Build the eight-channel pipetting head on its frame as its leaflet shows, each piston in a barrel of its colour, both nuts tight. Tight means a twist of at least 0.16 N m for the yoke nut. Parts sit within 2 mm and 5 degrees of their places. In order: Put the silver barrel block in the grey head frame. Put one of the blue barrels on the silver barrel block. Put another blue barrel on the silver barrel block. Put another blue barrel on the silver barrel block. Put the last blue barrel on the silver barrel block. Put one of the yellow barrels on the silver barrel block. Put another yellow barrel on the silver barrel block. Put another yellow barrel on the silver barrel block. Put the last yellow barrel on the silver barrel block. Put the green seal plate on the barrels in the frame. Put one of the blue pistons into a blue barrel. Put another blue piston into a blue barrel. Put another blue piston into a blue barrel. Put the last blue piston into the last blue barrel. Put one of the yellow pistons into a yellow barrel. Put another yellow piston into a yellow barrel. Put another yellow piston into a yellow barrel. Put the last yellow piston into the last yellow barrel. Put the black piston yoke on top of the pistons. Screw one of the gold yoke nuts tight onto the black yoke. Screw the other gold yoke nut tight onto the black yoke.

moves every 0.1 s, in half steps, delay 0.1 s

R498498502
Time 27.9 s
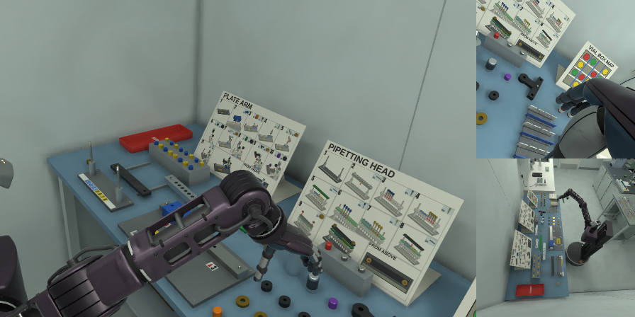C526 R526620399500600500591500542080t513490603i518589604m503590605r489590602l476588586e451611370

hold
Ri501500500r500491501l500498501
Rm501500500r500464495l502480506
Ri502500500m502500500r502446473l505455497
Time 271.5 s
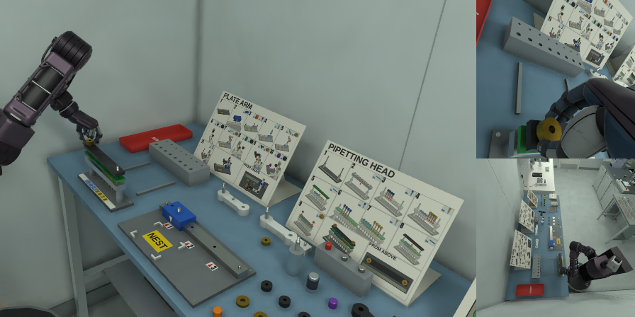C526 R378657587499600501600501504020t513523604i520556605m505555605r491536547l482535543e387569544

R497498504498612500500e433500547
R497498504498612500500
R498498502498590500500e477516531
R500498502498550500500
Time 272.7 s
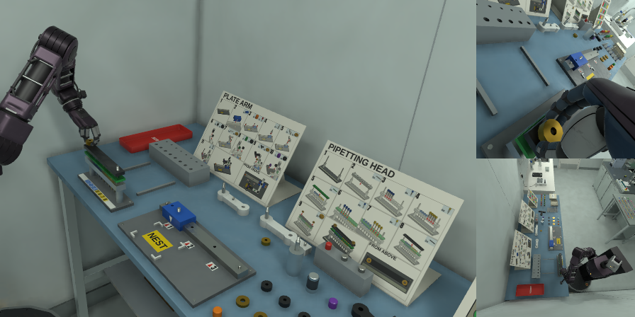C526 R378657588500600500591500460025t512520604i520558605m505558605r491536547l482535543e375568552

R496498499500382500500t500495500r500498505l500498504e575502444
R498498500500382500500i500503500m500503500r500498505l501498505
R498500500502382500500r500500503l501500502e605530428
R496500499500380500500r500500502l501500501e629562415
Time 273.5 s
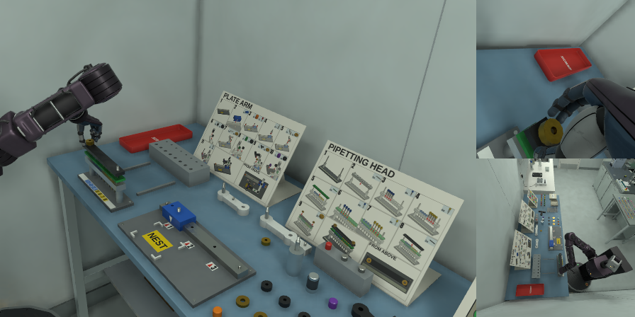C526 R378657587500600499532501595036t512515604i520564605m505564605r492533554l482533548e411583523

R498500502500400500500
R499500504500410500500r500500501e517528468
R501500504500418500500e522552485
R502500502500416502500
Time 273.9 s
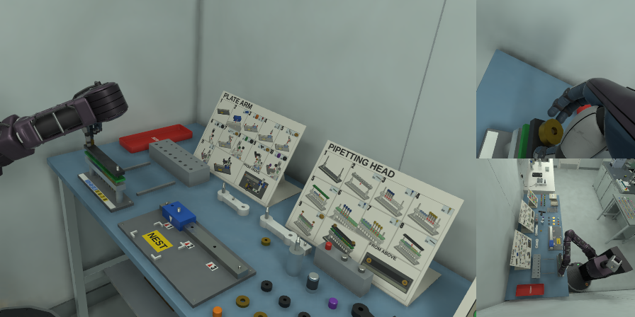C526 R377657587501600499466501594036t512515604i520564605m505564605r492533555l482533550e418591512

R500500500500410502500
R498500502502402500500
R496500501502392500500
R498500502500384500500e494536572
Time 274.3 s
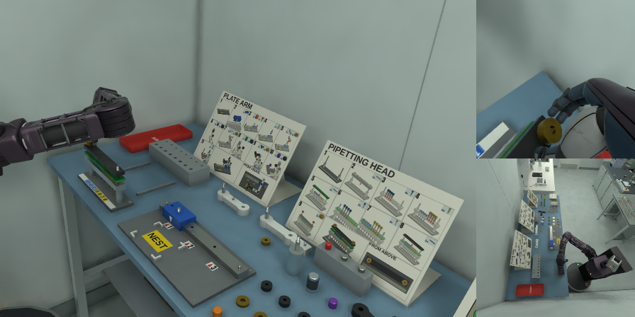C526 R378657588501600500417501555036t512515604i520564605m505564605r492533555l482533550e422603515

R498500500500380500500e482518586
R496498499500398500500e475496579
R496498499500440500500
hold
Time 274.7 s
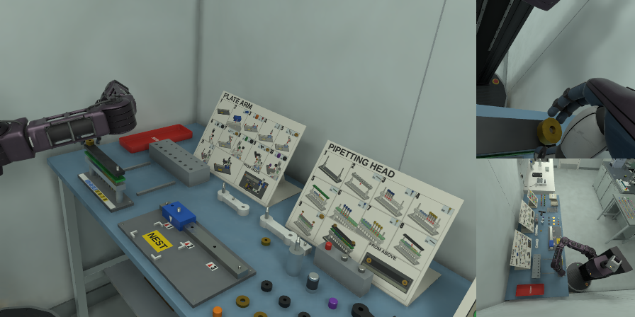C526 R378657588500600501401500485036t512515604i520564605m505564605r492533555l482533550e419608530

R498500498
hold
Rt500504500i500497500m500497500
Rt500506500i500494500m500494500e498492502
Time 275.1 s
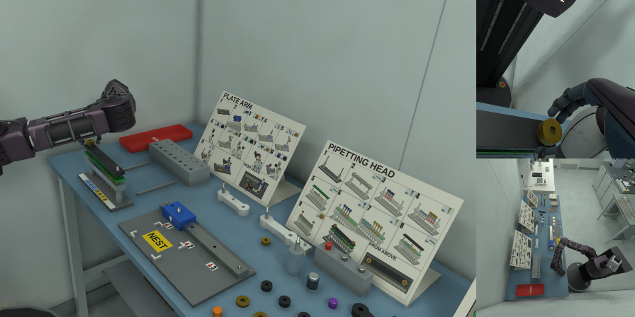C526 R378657588500600501402500481036t512515604i520564605m505564605r492533555l482533550e418607532

R498500500500498500500i500497500m500498500
Rt500504500i500495500m500495500e496486501
R498500500500500500500t500504500i500495500m500495500
Rm500495500
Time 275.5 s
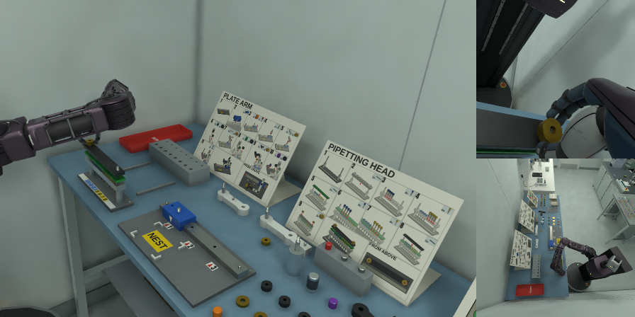C526 R378657588500600500402500480025t512520604i520558605m505559605r492533555l482533550e418606532

R496500499500502498500t500504500i500499500m500496500
R498500500500534498500t500503499i500498499m500499499
R498500500500574500500t501508498i499496499m500497499r500501499l500500499
R498500498500602500500t501513496i499493498m500495498r500500497l501500498e519482422
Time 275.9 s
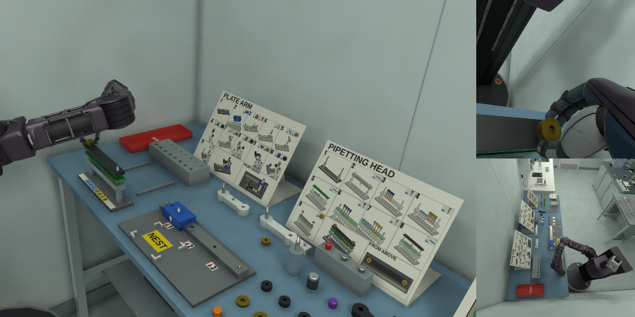C526 R378657588501600500400501495022t512522604i520557605m505556605r492533555l482533550e418605531

R498498498500610500500t503512497
R496498499500608500500t503512497i499492498m500494498r500500498l501501498e499452433
R496498499502606500500r500500498l501500498
R496496499502594500500r500500498
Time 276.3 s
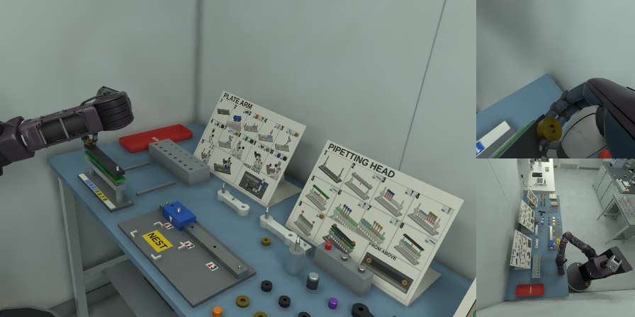C526 R378657588501600499423501564019t511523604i520556605m505555605r492534552l483533548e420599517

R494496499502580502500r500500498l500500498
R494498499500570502500e474448496
R494500497498570500500t504513496r500500498l500500498e496490499
R494498499500580498500e515530508
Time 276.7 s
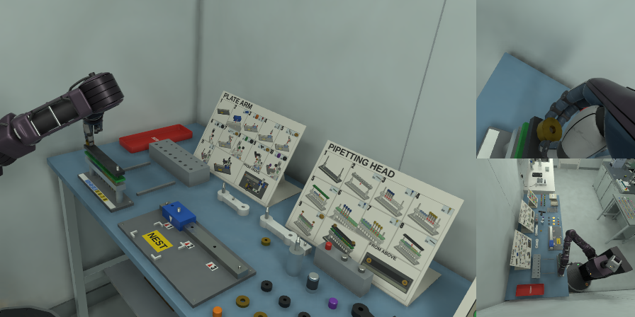C526 R378657588500600499468501595019t510523604i520555605m505555605r492534550l482533546e415586513

R496498499502590498500e512534526
R496498501502600498500t506512497r500501498l500501499
R494498501500606498500e468476580
R493498503500610498500e440440593
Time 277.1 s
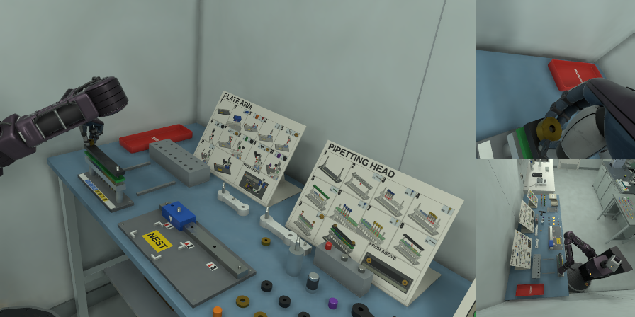C526 R378657587499600499531501595019t512523604i520556605m505555605r492534548l482533544e416590518

R493498503500610500500e402412595
R495498503500610498500e378404592
R496498501499610496500e373422581
R497498504500610498500e391454569
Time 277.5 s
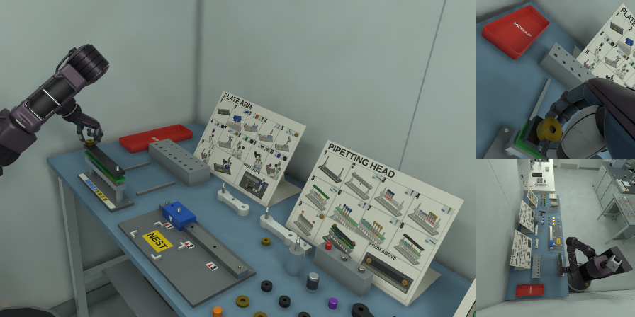C526 R378657587499600500588501548019t511523604i520556605m505555605r492534548l482534544e400575536

R497498504500612498500e417482561
R497498504500612498500e428494554
R497498504498612498500e427496548
R497498504498610500500e446506541
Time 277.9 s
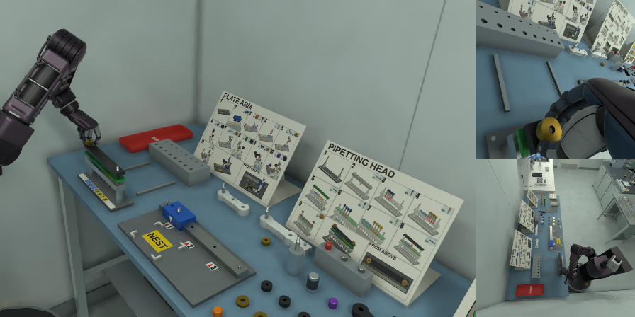C526 R378657587499600500596501473019t512523604i520555605m505554605r492534548l482534544e382569548

R497498504500602500500t506513496r499501499l500501499
R499498504500568500500
hold
hold
